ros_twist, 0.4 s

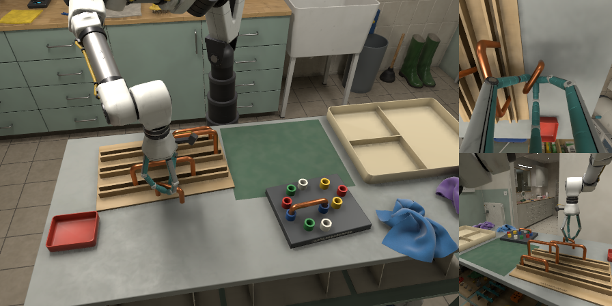R 218 -727 88, 0 0 -100, 14 -99 0, 8, tips 0 -19 200, 5 4 199, -5 4 199. Base. Camera 647 -1203 814, -33 65 -69, 89 46 1

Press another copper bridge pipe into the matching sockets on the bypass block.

twist: {linear: {x: 0.027, y: 0.018, z: 0.022}, angular: {x: 0.00, y: 0.00, z: -0.09}}
gripper: {position: 0.000}
thumb: {thumb_x: 0.000, thumb_y: 0.000, thumb_z: 0.000}
index: {index_x: 0.000, index_y: 0.000, index_z: 0.000}
middle: {middle_x: 0.000, middle_y: 0.000, middle_z: 0.000}
cmd_vel: {linear: {x: 0.000, y: 0.000}, angular: {z: 0.000}}
